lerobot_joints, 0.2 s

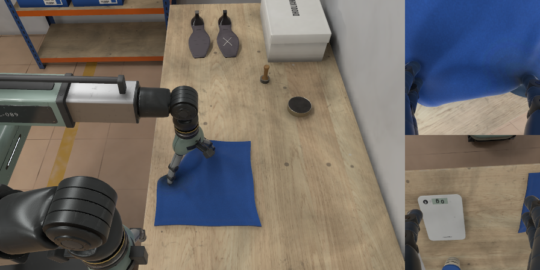R joints 4 114 95 0 -114 -94, 520 -201 257, 0 0 -100, 0 100 0, 126, tips 0 -75 146, 12 74 147, -12 74 147. L joints 1 86 124 0 -86 45, 593 176 17, 0 0 -100, -71 -71 0, 126, tips 0 75 145, 12 -74 146, -12 -74 147. Torso joints 635. Camera 655 -358 829, -3 62 -79, 100 1 -3
{"right_j1.pos": 3.7, "right_j2.pos": 113.6, "right_j3.pos": 94.9, "right_j4.pos": 0.0, "right_j5.pos": -113.6, "right_j6.pos": -93.8, "right_grip.pos": 100, "right_thumb_x.pos": 0.0, "right_thumb_y.pos": -74.9, "right_thumb_z.pos": 145.6, "right_index_x.pos": 11.5, "right_index_y.pos": 73.6, "right_index_z.pos": 146.7, "right_middle_x.pos": -11.5, "right_middle_y.pos": 73.6, "right_middle_z.pos": 146.7, "left_j1.pos": 0.6, "left_j2.pos": 86.5, "left_j3.pos": 123.9, "left_j4.pos": -0.1, "left_j5.pos": -86.3, "left_j6.pos": 44.5, "left_grip.pos": 100, "left_thumb_x.pos": 0.0, "left_thumb_y.pos": 74.9, "left_thumb_z.pos": 145.4, "left_index_x.pos": 11.5, "left_index_y.pos": -73.7, "left_index_z.pos": 146.5, "left_middle_x.pos": -11.5, "left_middle_y.pos": -74.0, "left_middle_z.pos": 146.9, "t1.pos": 635.5}

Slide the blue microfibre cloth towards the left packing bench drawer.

{"right_j1.pos": 3.7, "right_j2.pos": 113.6, "right_j3.pos": 95.2, "right_j4.pos": 0.0, "right_j5.pos": -113.6, "right_j6.pos": -93.8, "right_grip.pos": 100, "right_thumb_x.pos": 0.0, "right_thumb_y.pos": -74.9, "right_thumb_z.pos": 145.6, "right_index_x.pos": 11.5, "right_index_y.pos": 73.6, "right_index_z.pos": 146.8, "right_middle_x.pos": -11.5, "right_middle_y.pos": 73.6, "right_middle_z.pos": 146.8, "left_j1.pos": 2.1, "left_j2.pos": 86.1, "left_j3.pos": 125.5, "left_j4.pos": 0.0, "left_j5.pos": -86.2, "left_j6.pos": 43.1, "left_grip.pos": 100, "left_thumb_x.pos": 0.0, "left_thumb_y.pos": 72.9, "left_thumb_z.pos": 146.4, "left_index_x.pos": 11.5, "left_index_y.pos": -73.4, "left_index_z.pos": 146.6, "left_middle_x.pos": -11.5, "left_middle_y.pos": -73.5, "left_middle_z.pos": 147.0, "t1.pos": 635.2}
